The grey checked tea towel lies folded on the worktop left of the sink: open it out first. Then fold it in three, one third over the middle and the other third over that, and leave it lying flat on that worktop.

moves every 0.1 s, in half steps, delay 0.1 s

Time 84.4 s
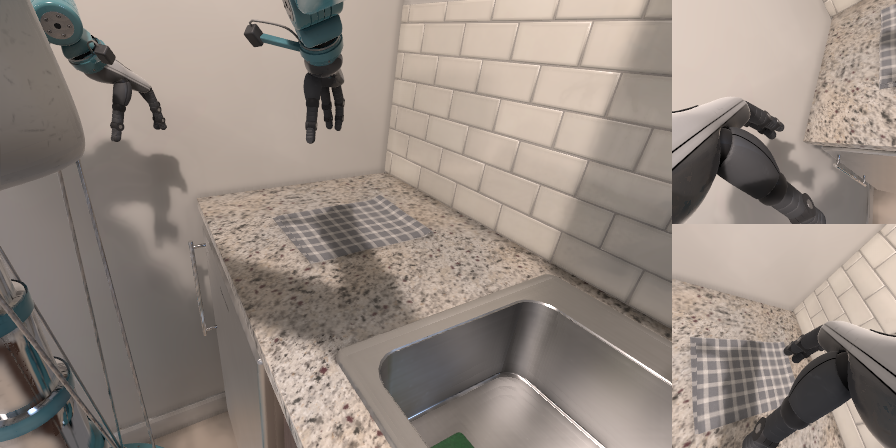C527 R494538412500600500530500595096t515488623i521606624m504606625e498477318 L400547434500600500470500405096t515512623i521394624m504394625e329531393

hold
R500504500e498510499 L500504500e496502511
R500516500e495532496 L500516500e491510527
R500530500e493552496 L500530500e492526523
R500542500e491564497 L499542502e497540509
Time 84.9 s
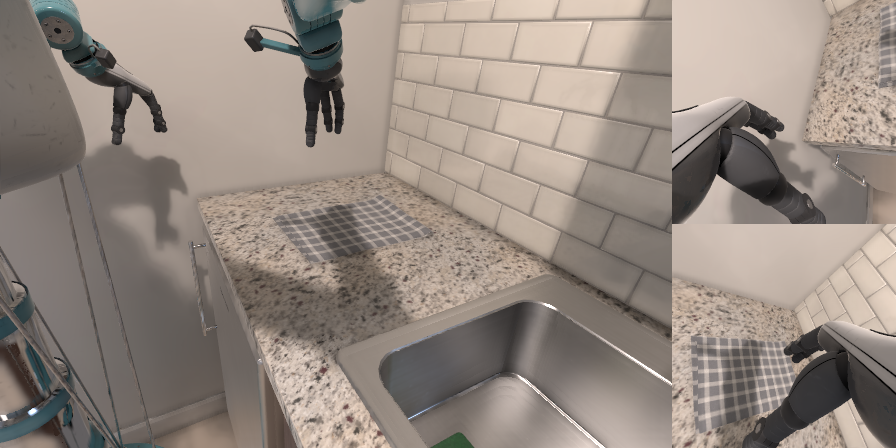C527 R494540412500600500530500595096t515488623i521606624m504606625e497480317 L400549434500600500470500405096t515512623i521394624m504394625e328531395

R500552500e490570499 L500552500e496546499
R500552500e492566499 L501552498e497546497
R500548500e494560500 L500550500e499544497
R500544500e494556500 L500544500e500544500
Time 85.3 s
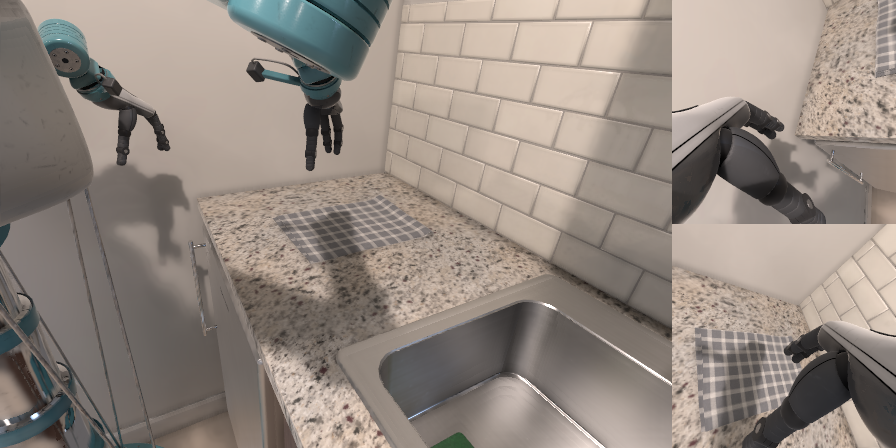C527 R494551412500600500530500595096t515488623i521606624m504606625e495494317 L400560434500600500470500405096t515512623i521394624m504394625e327540396

R500540500e496554501 L500540500e501544503
R500542500e496554501 L500540500e501544503
R500544500e494556500 L500544500e500544500
R500542500e494556500 L500544500e500544500
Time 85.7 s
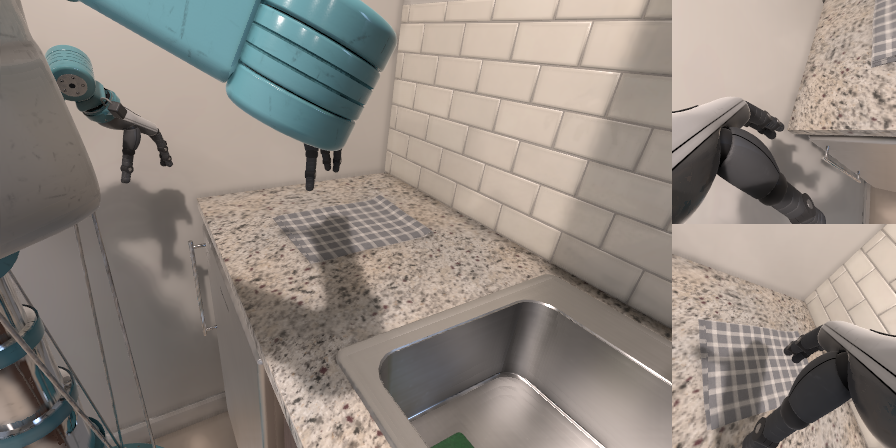C527 R494560412500600500530500595096t515488623i521606624m504606625e494506316 L400569434500600500470500405096t515512623i521394624m504394625e327550396

R500540500e494556500 L500540500e501544503
R500534500e494554500 L500532500e504542506
R500520500e494544500 L500518500e505532504
R500506500e496524501
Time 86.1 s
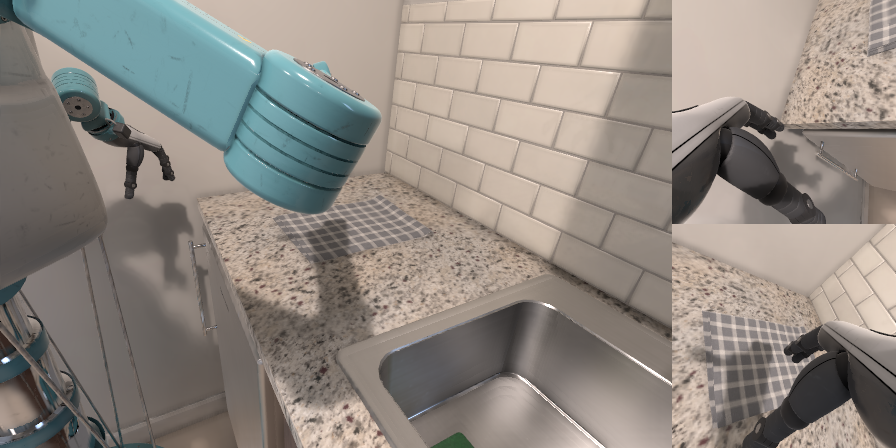C527 R494568412500600500530500595096t515488623i521606624m504606625e493518316 L400577434500600500470500405096t515512623i521394624m504394625e328559397

hold
hold
hold
hold
L498504499
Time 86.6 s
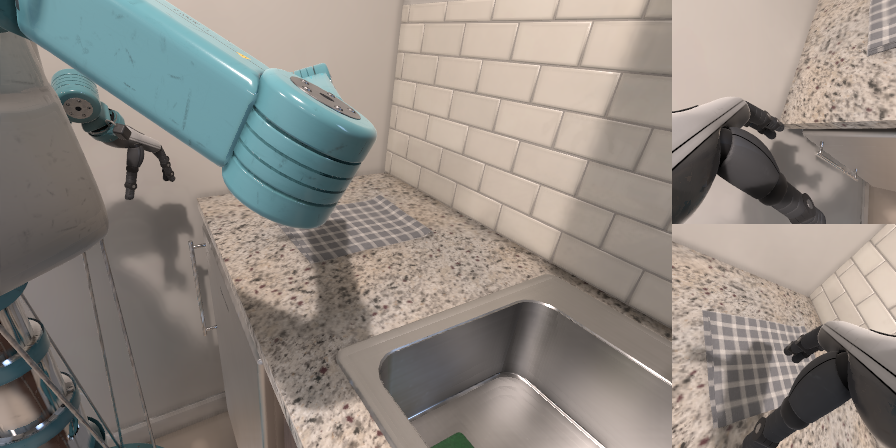C527 R494568412500600500530500595096t515488623i521606624m504606625e492521316 L400577434500600500470500405096t515512623i521394624m504394625e328561397

L492512497500506500500
L481528494501518498500e458510486
L466544489503532499500e427514473
L451554477503542497500e400512464
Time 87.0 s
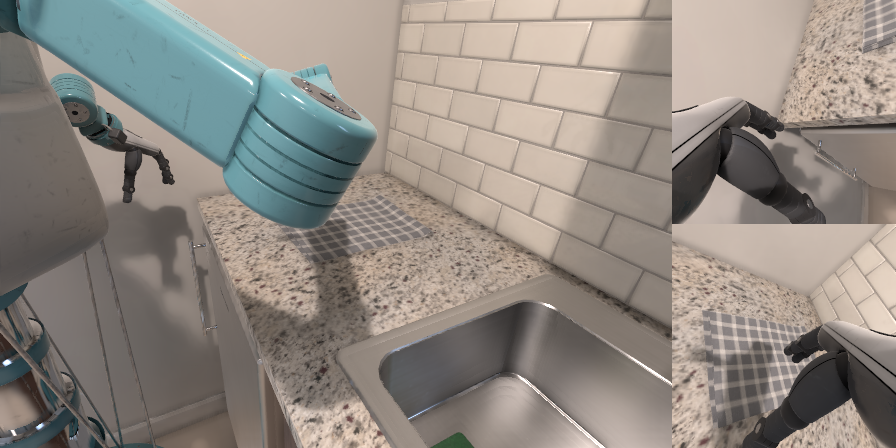C527 R494568412500600500530500595096t515488623i521606624m504606625e492521316 L399579434500600500467500406096t515512623i521394624m504394625e324562396

L440552465506548494500e381504458
L437544456510550491500e372494453
L439530450512550489500e376482456
L446516448512546489500e388472462
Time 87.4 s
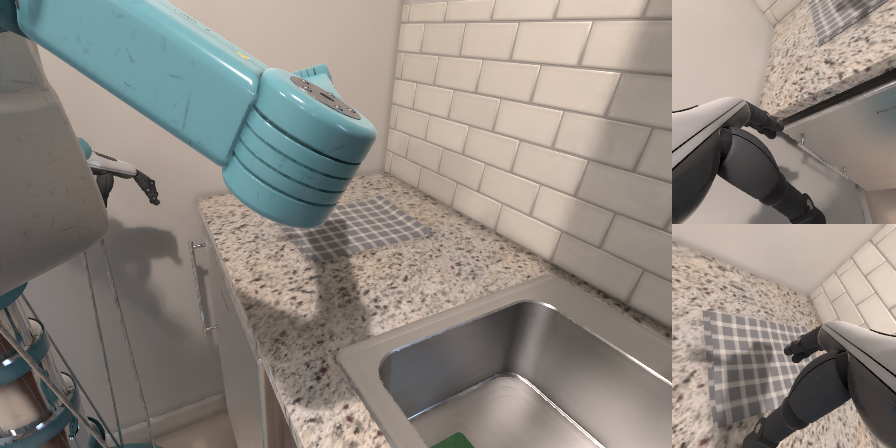C527 R494568412500600500530500595096t515488623i521606624m504606625e492521316 L387590427505600504436506424096t515512623i521394624m504394625e301563387

L456504454510538491500e411470470
L470498465507526492500e437474479
L484498480504514495500e465484490
L494500492e486494497
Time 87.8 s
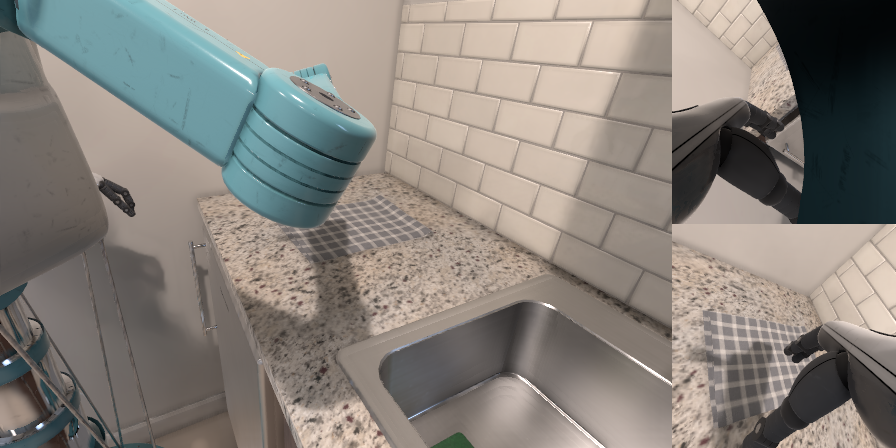C527 R494568412500600500530500595096t515488623i521606624m504606625e492520316 L378592418513599509419516444096t515512623i521394624m504394625e282557381

Le498500499
hold
hold
hold
R506504502500504500500
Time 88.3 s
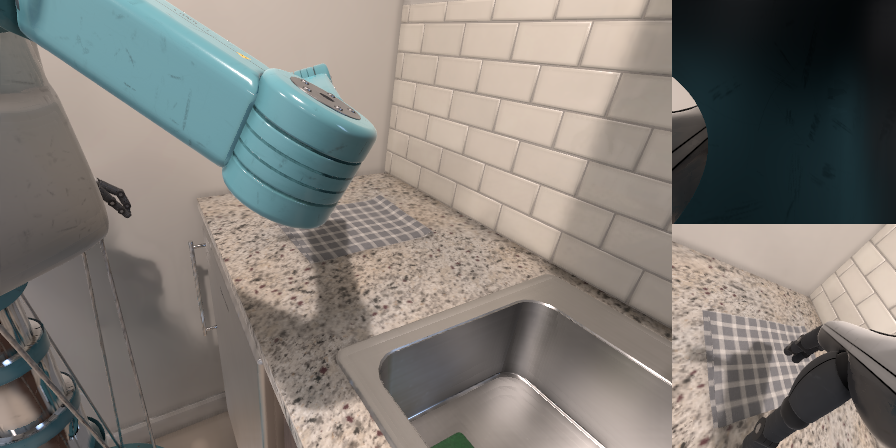C527 R494568412500600500530500595096t515488623i521606624m504606625e492521316 L377592416515598510417518447096t515512623i521394624m504394625e280556380

R518512504499512502500
R532522505498524506500
R544532508497534508500e487536519
R551542511497542509500e484544528
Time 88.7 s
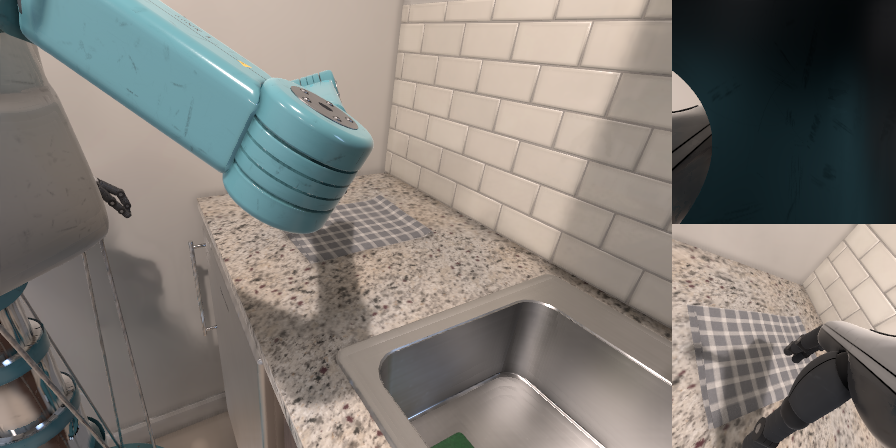C527 R498571413497600499541502591096t515488623i521606624m504606625e492522317 L377592417515598510417518447096t515512623i521394624m504394625e280556380

R554552516497550509500e483548539
R552560522496554511500e482550549
R545566528496558511500e481550563
R537568536495558509500e479546575
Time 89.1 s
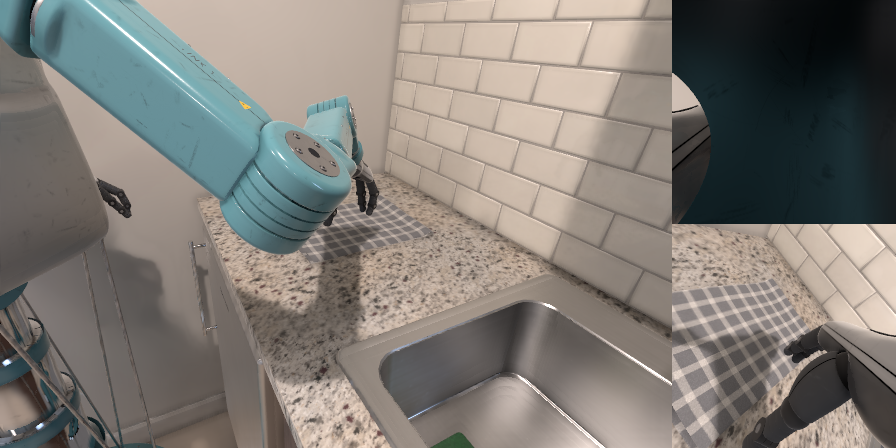C527 R509583417488599499571509570096t515488623i521606624m504606625e488532325 L377592416515598510417518447096t515512623i521394624m504394625e280556380

R525564546492558506500e477542587
R513556555492556504500e476534597
R505544561492552497500e474522601
R499528565494546494500e476510604
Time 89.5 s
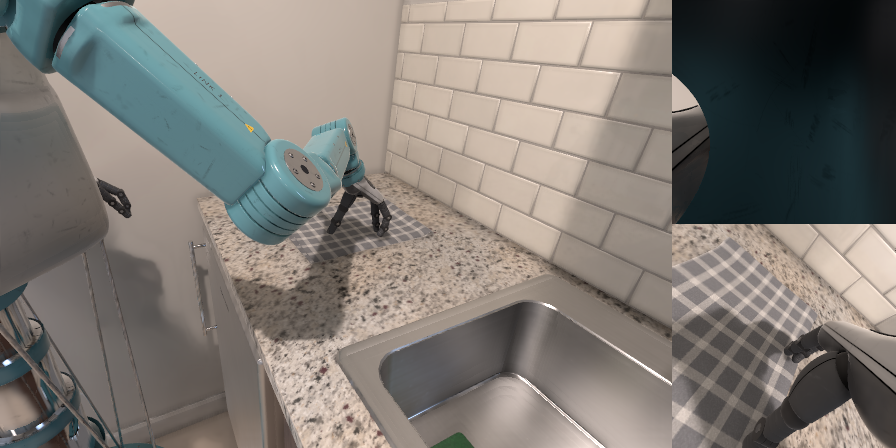C527 R513595427483599499592516535096t515488623i521606624m504606625e484541343 L377592417515598510417517447096t515512623i521394624m504394625e280556380

R496510568494540487500e476500602
R497494565495536484500e476492595
R497482560498530482500e478486583
R497476552499524483500e481482570
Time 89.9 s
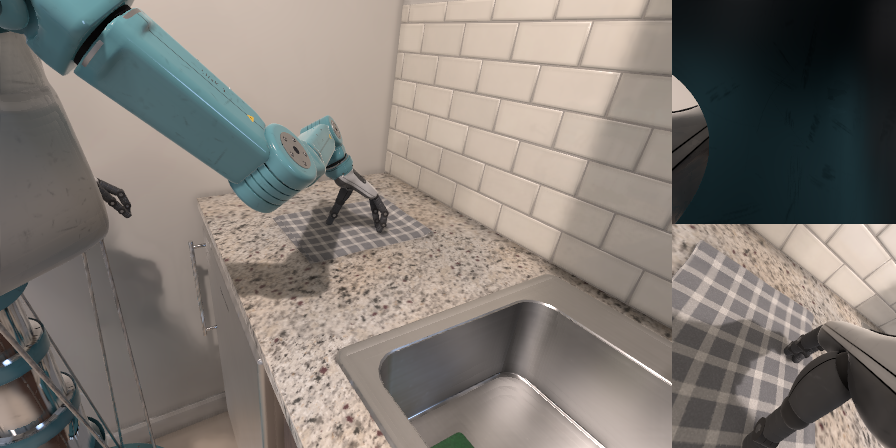C527 R513597440491600499599509506096t515488623i521606624m504606625e479541365 L377592417515598510417517447096t515512623i521394624m504394625e280556380

R499476540501520484500e483482556
R501478530500514487500e487484540
R501486517501508492500
R502494507
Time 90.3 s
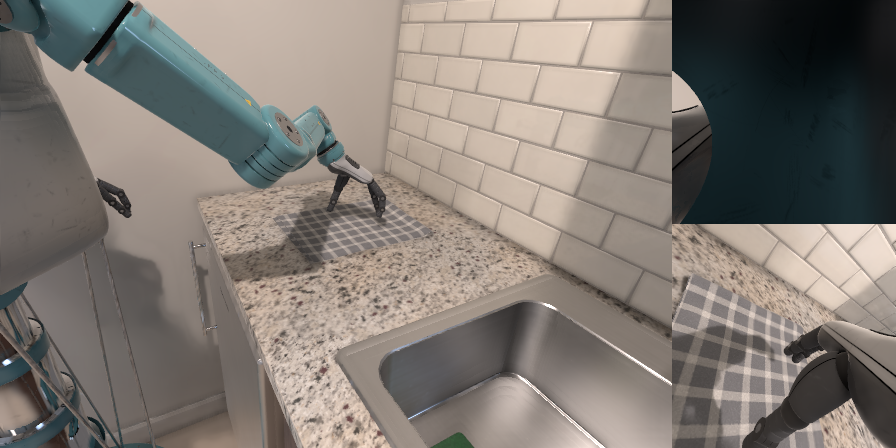C527 R514592448501600499600498493096t515488623i521606624m504606625e475538377 L377592417515598510417518447096t515512623i521394624m504394625e280556380

hold
hold
R497502501
R498516499
R499532497
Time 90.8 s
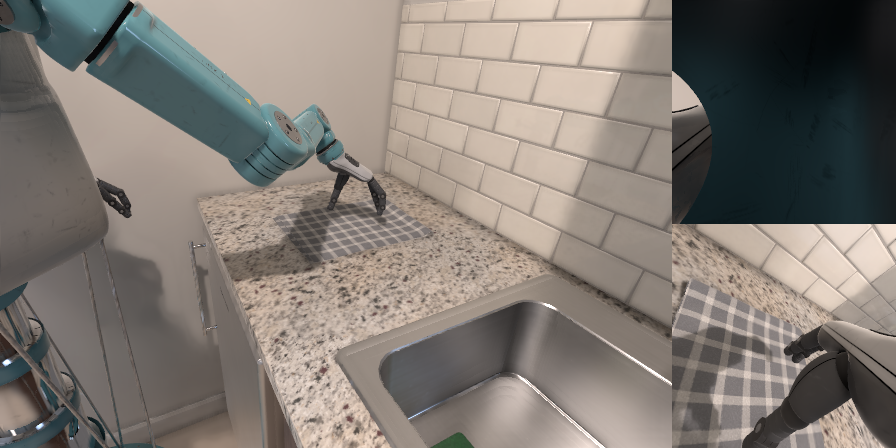C527 R514592449502600500600498492096t515488623i521606624m504606625e474537378 L377592417515598510417518447096t515512623i521394624m504394625e280556380

R499542496
R501542498
R500532500
R500516500
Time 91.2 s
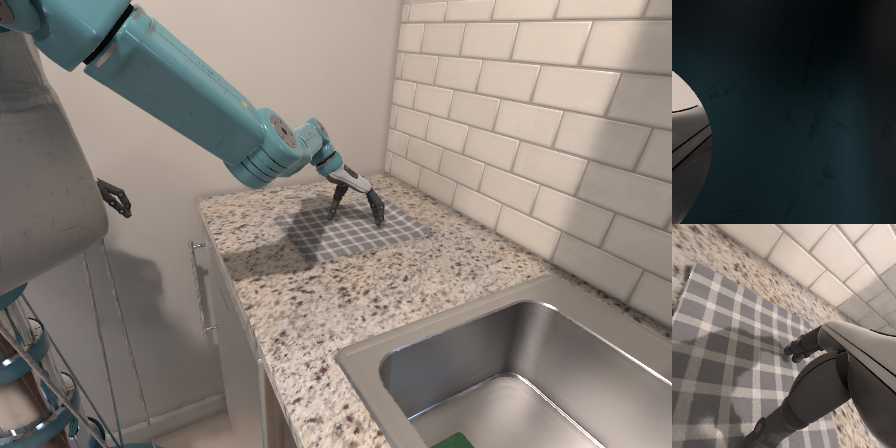C527 R514599448502600500600498492096t515488623i521606624m504606625e472539379 L377592417515598510417517447096t515512623i521394624m504394625e280556380

R500508500
hold
hold
Rt501500500
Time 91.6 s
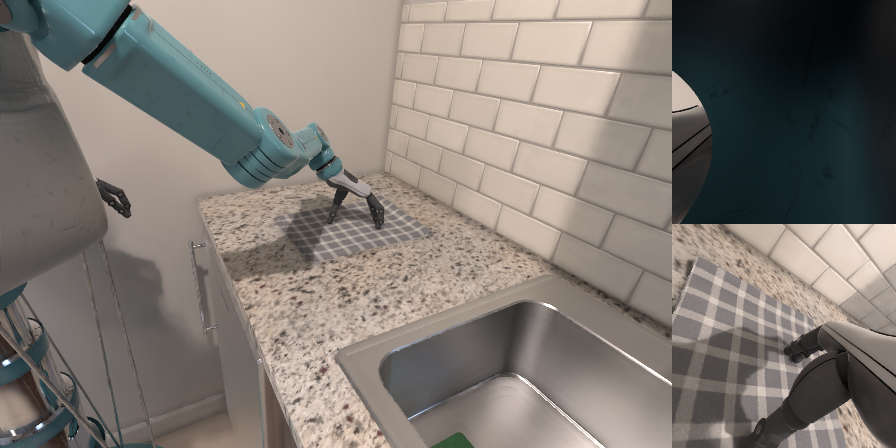C527 R514601448502600500600498492096t514487623i521606624m504606625e471539380 L377592416515598510417518447096t515512623i521394624m504394625e280556380

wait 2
R497508495498498499500t502501500
R495506490498490499500m501500500
R492508480500480500500
R489508471500472500500
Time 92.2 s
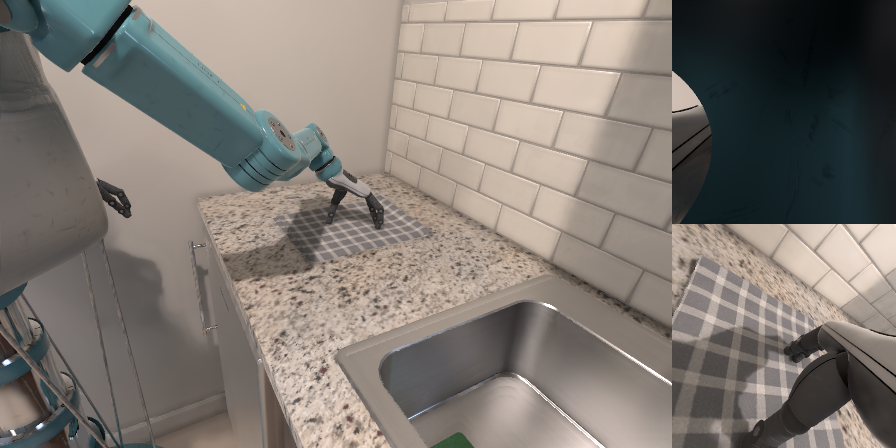C527 R513601447503600500600497497096t518488623i521606624m504607625e472539378 L377592417515598510417518447096t515512623i521394624m504394625e280556380

R485508463498466499500
R486508461498464499500t497500500m500499501
R486508461498464499500t496501500
R486510461498462499500t495501500
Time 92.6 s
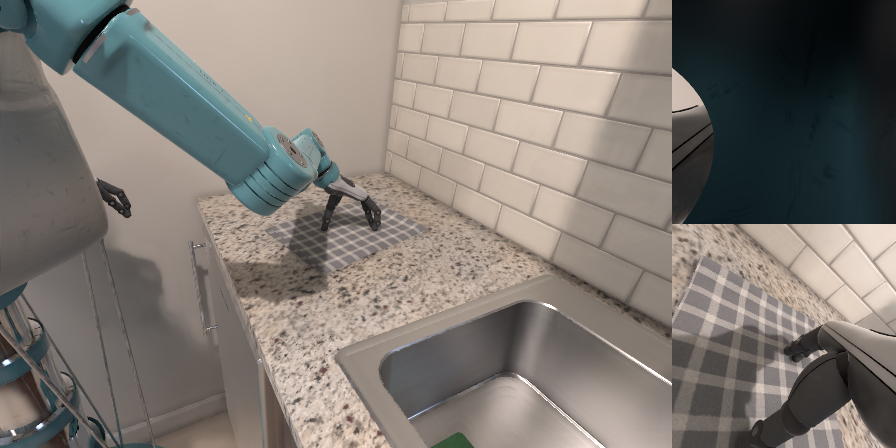C527 R510601441503600501598497520096t518488623i521606624m505607625e478542365 L377592417515598510417518447096t515512623i521394624m504394625e280556380

R483510463498462499500m500498501
R484510461497464501500t495501499m500498500
R484510461499464502500
R484510461500462500500t496501500m499497500
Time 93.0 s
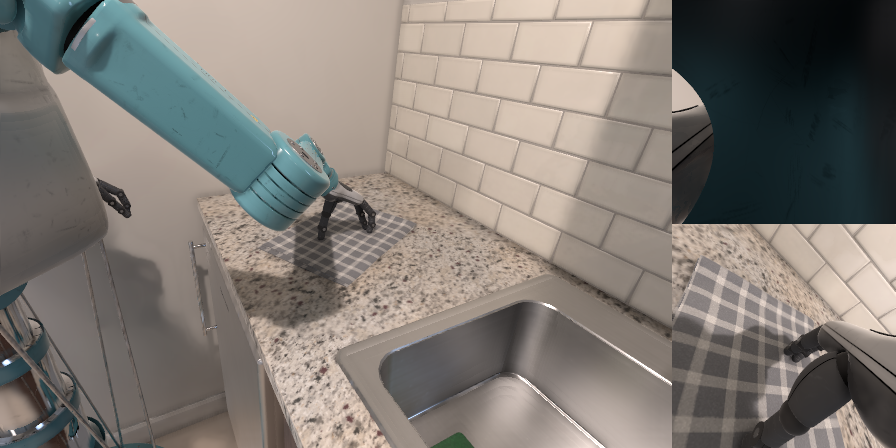C527 R507601434502600501589497545096t515489622i521606624m505608625e483540351 L377592417515598510417518447096t515512623i521394624m504394625e280556380

R484508461498462499500t498502500
R484510461498462499500t498504501
R485510463497464501500
R484510461497464501500
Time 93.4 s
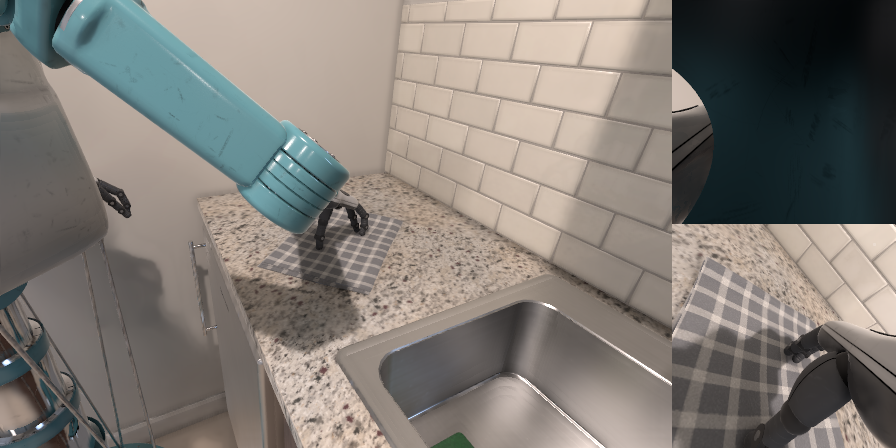C527 R504601427502600502574497567096t515491623i521606624m504606625e489535340 L377592417515598510417518447096t515512623i521394624m504394625e280556380

R484510461500462500500t498502500
R484510461500462500500
R484510461500464500500t499500500
R486510461500464500500m501497501
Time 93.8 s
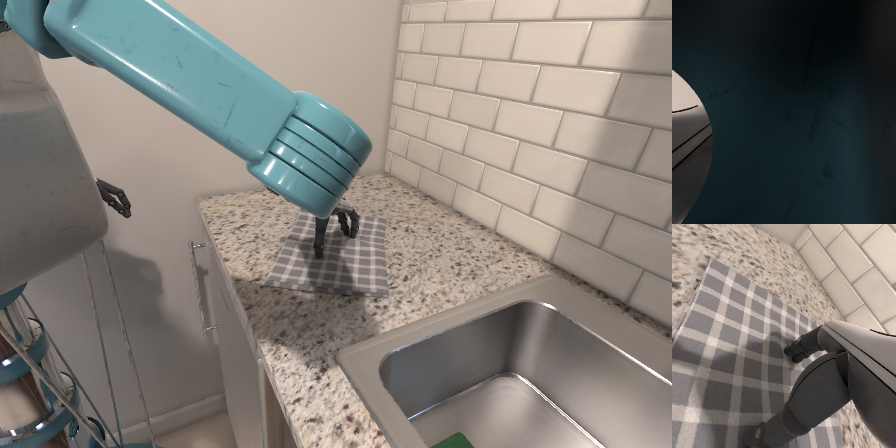C527 R501601420502600502555497584096t515493623i521606624m503606625e493527332 L377592416515598510417518447096t515512623i521394624m504394625e280556380

R484510459498462499500
R483510456498462499500
R480510453500464500500t499500500m501498500
R477510444499466502500
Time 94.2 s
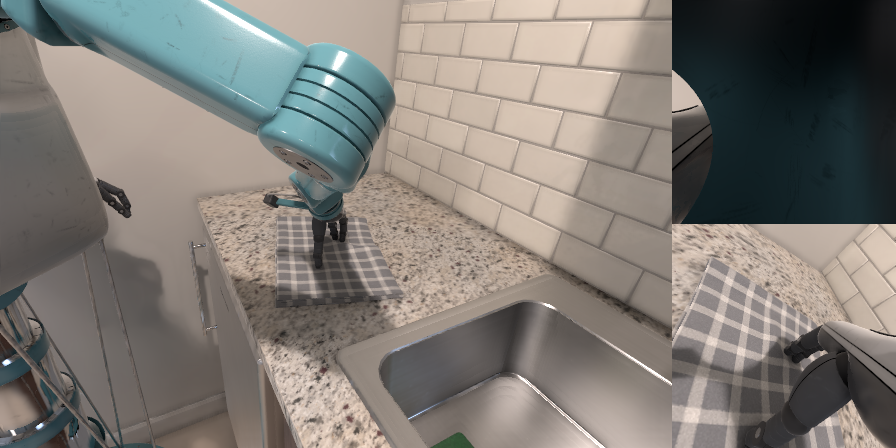C527 R498601413502600502531497595096t515493623i521606624m504606626e497517327 L377592417515598510417518447096t515512623i521394624m504394625e280556380

R475510437499468502500t500499500
R474510434500474500500
R472510434500478500500t501499500
R472510434499482502500
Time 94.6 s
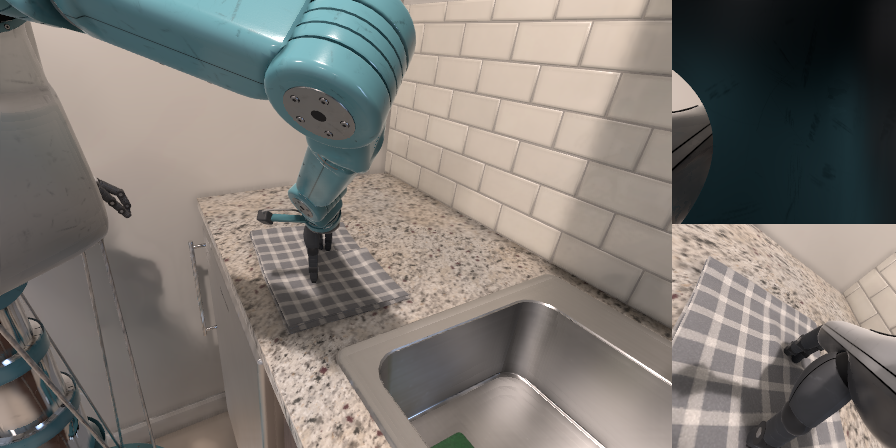C527 R493601401501600502511498599096t514494623i521606624m505606625e500507323 L377592417515598510417518447096t515512623i521394624m504394625e280556380

R474510439499484502500t502499500
R477510448499486502500t503498500
R481508462499490502500m500498501
R489508477
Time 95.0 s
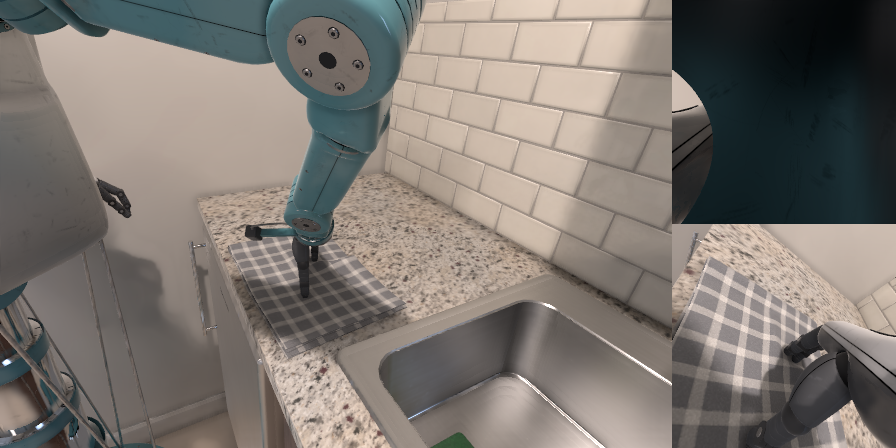C527 R489601391501600502501498600096t514494623i521606624m504606625e501498321 L377592417515598510417518447096t515512623i521394624m504394625e280556380

R496508488t503499500
hold
Rt504499500
hold
Rm500496501
Rt504499500
R498508493500500500500m500495501
Rm501495501
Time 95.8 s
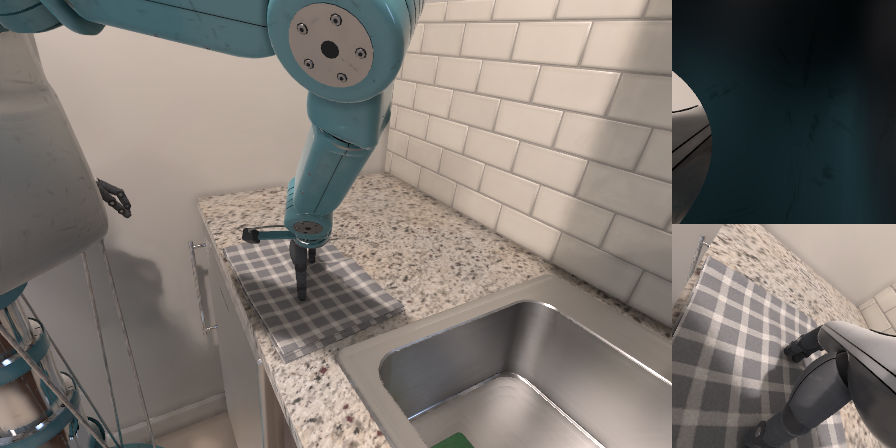C527 R488601389500600502499498600096t515493623i521606624m504608625e501497321 L377592417515598510417518447096t515512623i521394624m504394625e280556380

hold
hold
hold
hold
Rm500495501
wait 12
Rm501495501
hold
hold
hold
hold
Rm500496501
R500500500500500500500t503502502
R499496497t500512502i500494501m500493500e506482519
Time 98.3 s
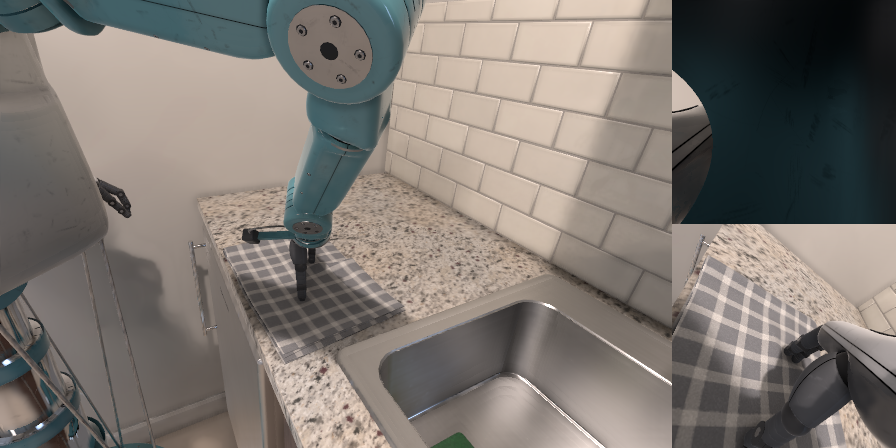C527 R488601389501600502499498600096t516492623i521606624m504606625e501497321 L377592417515598510417518447096t515512623i521394624m504394625e280556380

R499490489499502502500t499516501i500489501m500489500e514462534
R498480480497506503500t498512500i500488501m500489500e512446540 Le500496500
R501464473497512501500t499509499i500488500m500488500
R504460463497520501500t499509500i500489500m500488500
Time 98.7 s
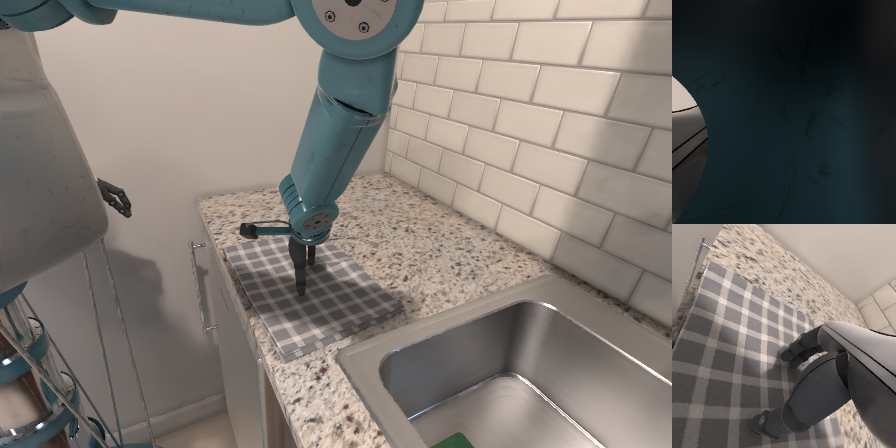C527 R488598387500600501502499600073t515506625i521594626m504594626e503490327 L377592417515598510417518447096t515512623i521394624m504394625e280556380

R503476454499528502500t500512500i500489500m500488500
R502492450500534500500t500511500i500489500m500488500
R501500446500536500500i500489500m500489500 L500500500
R501500448498536499500t501506499i500494499m500497499
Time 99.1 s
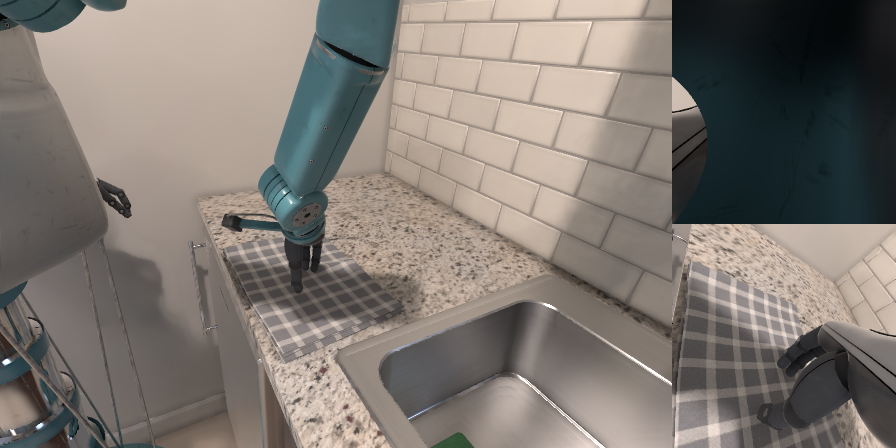C527 R488593377500600501523499597046t515518625i521579626m504579626e503480331 L377592416515598510417518447096t515512623i521394624m504394625e280556380

R500500449498536499500t500498500i500499500m500499500
R501502448498536499500t500499500i500498500m500499500
R501502448500536500500t500509498i500492499m500494499
R500502449500536500500t500501500i500497500m500497500
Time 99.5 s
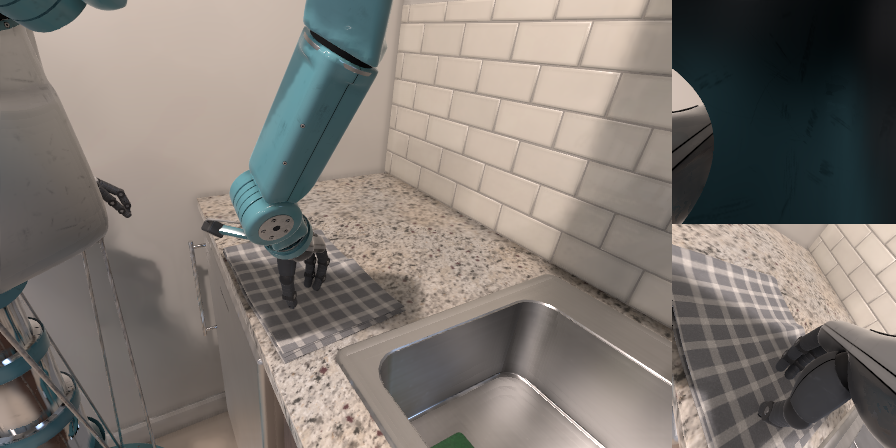C527 R488593366500600500548500588041t515519624i521574625m504575625e503479330 L377592417515598510417518447096t515512623i521394624m504394625e280556380

R502500450500536500500t500508499i500496499m500497499
R500500449498536499500t500496501i500503501m500501501
R499500451498534499500m500501500
R500502456500530500500
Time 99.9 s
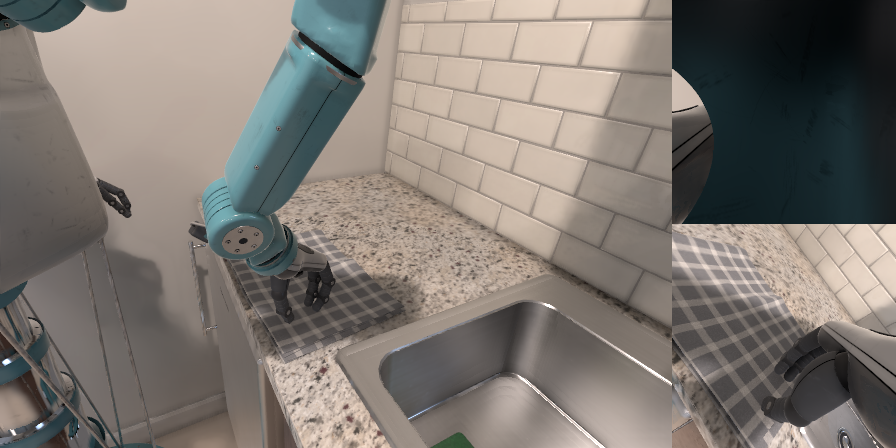C527 R489593355500600500569500572033t515524624i521571625m504572625e503481328 L377592417515598510417518447096t515512623i521394624m504394625e280556380

R500502468500522500500
R500500481500514500500
R501500492
hold
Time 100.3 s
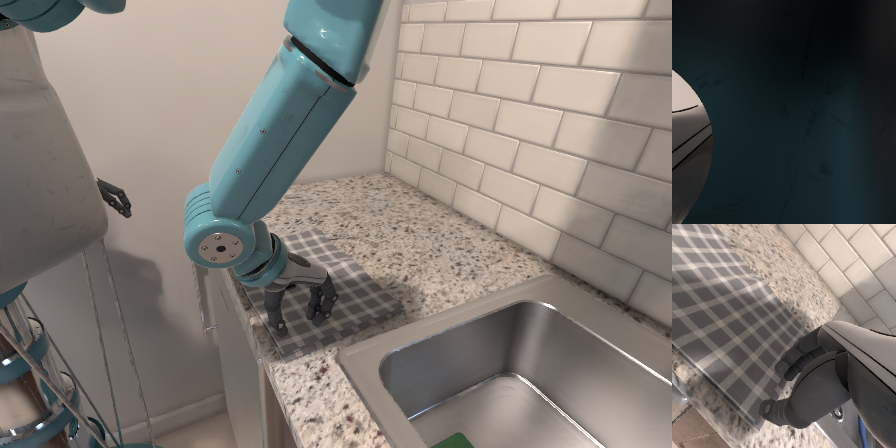C527 R489593349500600501579500561037t515521624i521573626m504573625e503483327 L377592417515598510417518447096t515512623i521394624m504394625e280556380

hold
hold
R501510504498504499500
R502520507498506499500
R500526506500506500500
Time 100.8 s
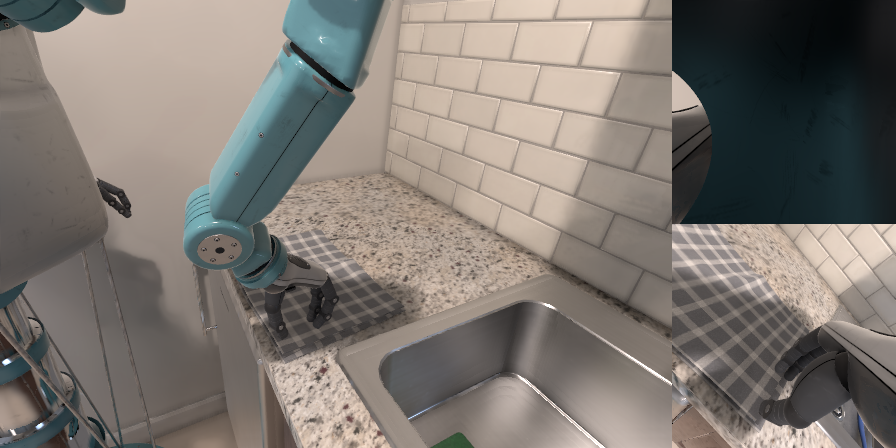C527 R489594349500600500580500560037t515521624i521573626m504573625e502483326 L377592417515598510417518447096t515512623i521394624m504394625e280556380

R500526506500504500500
R501520504
R499510502
R500504500
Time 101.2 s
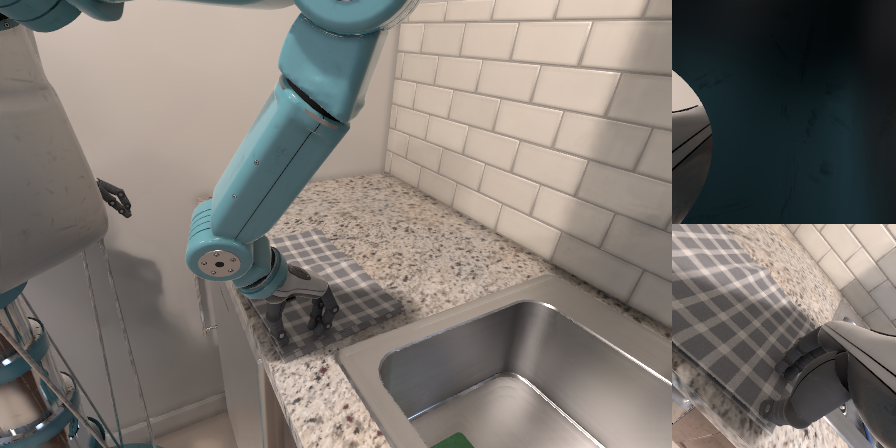C527 R489599351500600500582500558037t515521624i521573626m504573625e502489323 L377592417515598510417518447096t515512623i521394624m504394625e280556380

R500504500
R500504500
R500504500
hold
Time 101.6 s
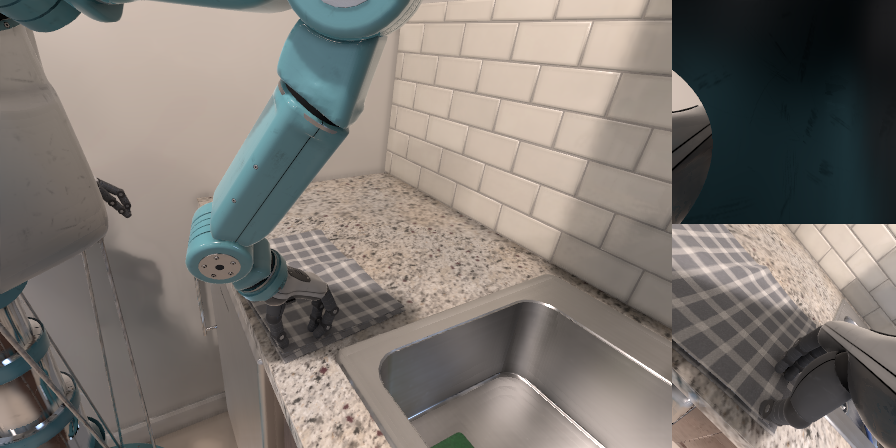C527 R489600351500600500582500558037t515521624i521573626m504573625e502490323 L377592417515598510417518447096t515512623i521394624m504394625e280556380

hold
hold
Ri500500499
R500502500m499500501
R500504500
hold
Rt500499500
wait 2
Rt500504500i500497500m500496500
Rt500505500i500497501m500495500
hold
Rt500505500i500496500m500495500
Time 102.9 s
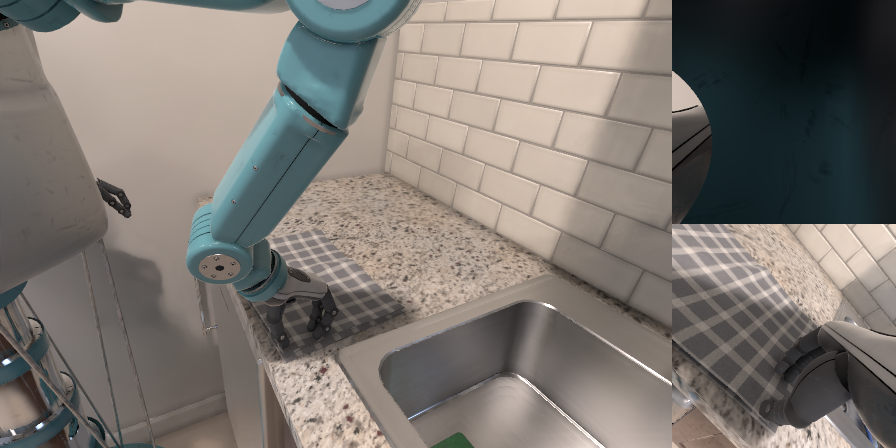C527 R489600351500600500581500558033t515522624i521571625m504570625e502490323 L377592417515598510417518447096t515512623i521394624m504394625e280556380

Ri500494500m500495500
Rt500505500m500495500
Rt500505500i500495500m500495500
Rt500506500i500494500m500495500
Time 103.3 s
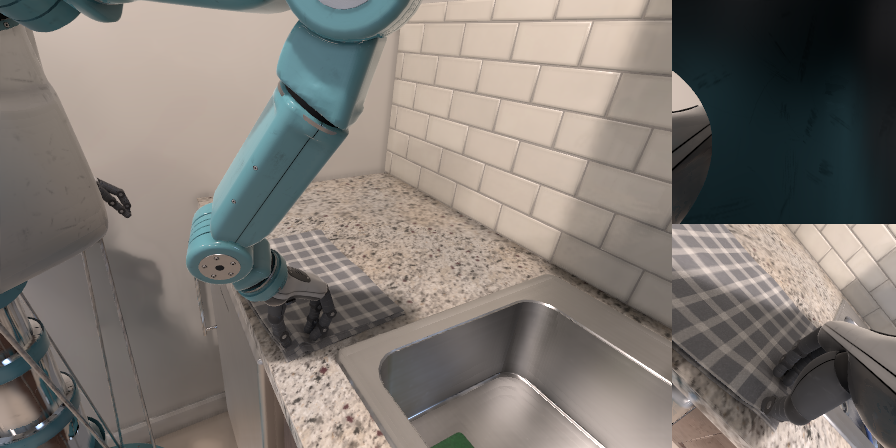C527 R489600351500600500581500558026t515525625i521566626m504565625e502490323 L377592417515598510417518447096t515512623i521394624m504394625e280556380

Rt500507500i500494500m500494500
Rt500507500i500494500m500494500
Rt500503499i500493499m500494499
R501504498i500493499m501499499
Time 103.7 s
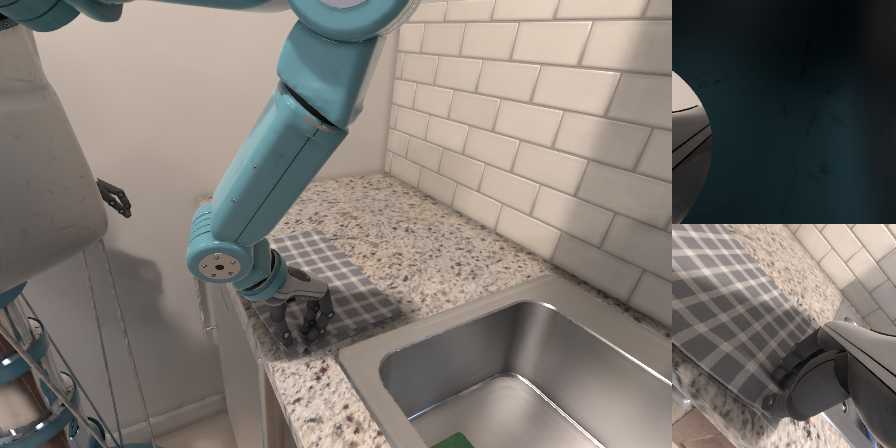C527 R489600351500600500581500558018t515528626i521560626m504561626e502490323 L377592417515598510417518447096t515512623i521394624m504394625e280556380

Ri500494500
Ri500495500
Ri500494499
Ri500493498
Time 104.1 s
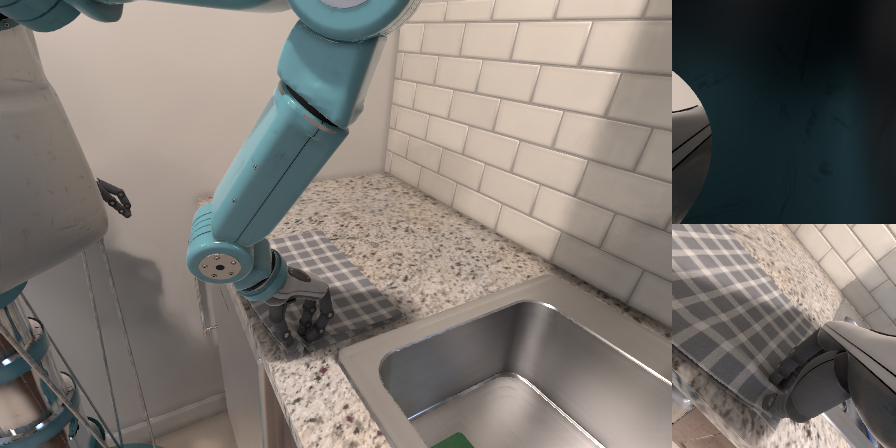C527 R489600351500600500581500558014t515528625i521554626m505560625e502490323 L377592417515598510417518447096t515512623i521394624m504394625e280556380

Rt501511497i499493497m500498499
Rt502522493i498487494m500494498
Rt503531488i498482491m500491497
Rm500493497
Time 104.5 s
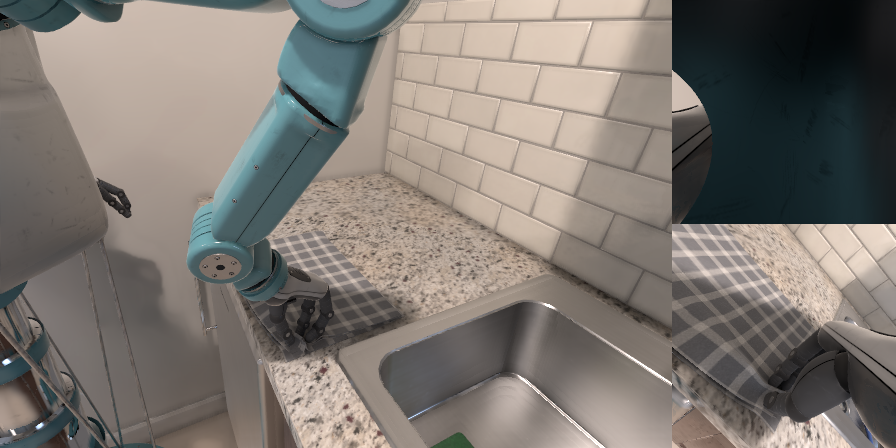C527 R489600351500600500582500558008t515531624i520550625m505558624e502490323 L377592417515598510417518447096t515512623i521394624m504394625e280556380

Rt504528489i499480491m500495498
Rm500495497
Rt504527489i498478490m500494498
Rt504528488m500493497
